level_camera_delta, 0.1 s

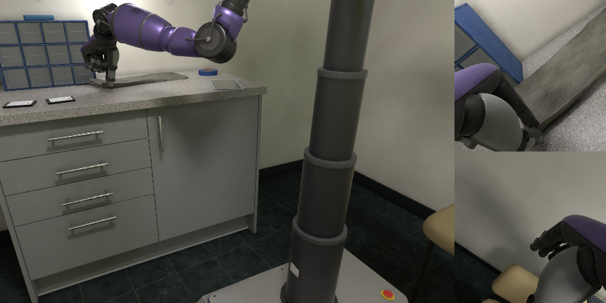R 843 -97 1245, 0 100 0, 89 0 46, 168, tips 26 -18 216, 37 182 218, 7 183 219, -22 184 213, -49 181 180. L -542 283 1490, -8 99 9, 59 12 -80, 0, tips 27 -67 218, 29 -94 221, 11 -79 110, -18 -76 98, -39 -73 89. Camera 1231, 0 39 92, 100 0 0

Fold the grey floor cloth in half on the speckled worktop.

R500500500 L504502494499500499500t503464486i506540483m500500500r500500500l501500500
